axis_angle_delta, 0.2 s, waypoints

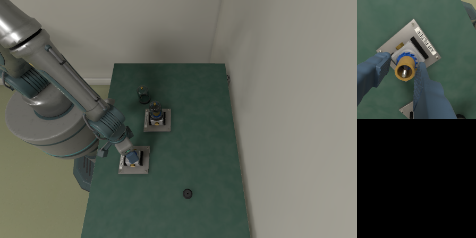R 320 -248 950, 0 2 -100, -45 89 1, 43. Base. Camera 474 -535 1695, 8 46 -89, 99 -15 0

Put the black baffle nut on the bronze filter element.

position: 0.2 0.0 2.3
base: 0.0 0.0 0.0
